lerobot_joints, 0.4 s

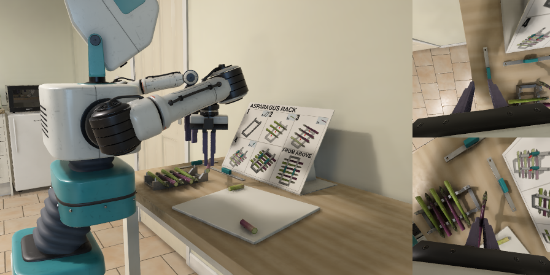R joints 107 -2 -100 72 -71 85 16, 455 73 78, 0 0 -100, 83 -56 0, 11. L joints 102 50 -90 79 96 -101 -147, 523 340 112, 0 1 -100, 7 -100 -1, 39. Torso joints 305. Base. Camera -143 -948 376, 49 85 -18, 87 -50 0
{"right_j1.pos": 106.5, "right_j2.pos": -2.5, "right_j3.pos": -99.8, "right_j4.pos": 72.2, "right_j5.pos": -70.9, "right_j6.pos": 85.2, "right_j7.pos": 16.2, "right_grip.pos": 8, "left_j1.pos": 101.7, "left_j2.pos": 50.4, "left_j3.pos": -89.7, "left_j4.pos": 79.4, "left_j5.pos": 95.6, "left_j6.pos": -100.9, "left_j7.pos": -146.7, "left_grip.pos": 30, "t1.pos": 305.5, "forward.pos": 0.0, "left.pos": 0.0, "turn_left.pos": 0.0}

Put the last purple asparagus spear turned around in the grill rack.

{"right_j1.pos": 105.2, "right_j2.pos": -8.7, "right_j3.pos": -98.0, "right_j4.pos": 67.2, "right_j5.pos": -71.9, "right_j6.pos": 86.7, "right_j7.pos": 0.8, "right_grip.pos": 6, "left_j1.pos": 101.7, "left_j2.pos": 50.4, "left_j3.pos": -89.7, "left_j4.pos": 79.4, "left_j5.pos": 95.6, "left_j6.pos": -100.9, "left_j7.pos": -146.7, "left_grip.pos": 30, "t1.pos": 305.5, "forward.pos": 0.0, "left.pos": 0.0, "turn_left.pos": 0.0}
